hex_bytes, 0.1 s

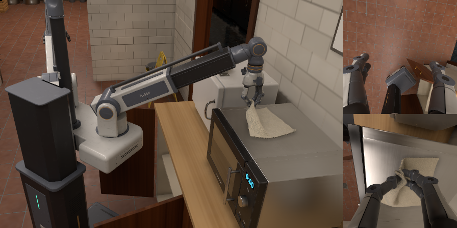R 356 644 1211, 5 100 -1, 91 -5 41, 0, tips 0 -4 145, 12 11 146, -12 11 146. L -692 672 2020, -6 98 19, 96 0 28, 126, tips 0 74 145, 12 -73 147, -12 -73 146. Camera 1896, 2 50 86, 100 -4 0

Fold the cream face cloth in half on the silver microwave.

80087981A82180F7FFFFF800800800800800800800800800800800800800800800000800800800800800800800800800
